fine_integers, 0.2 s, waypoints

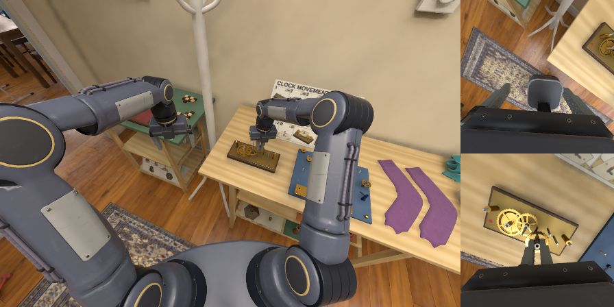R 573 -209 104, 0 0 -100, -2 -100 0, 10. L 496 142 250, 0 0 -100, 0 -100 0, 110. Base. Camera 50 -10 736, 62 -7 -78, -11 -99 0
57336,-20921,10443,-31374,264,-19,998,49598,14213,24970,-31407,0,30,11000,0,0,0

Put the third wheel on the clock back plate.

57346,-20931,9864,-31395,272,4,10,49588,14203,24973,-31414,0,14,11000,-6,4,-1
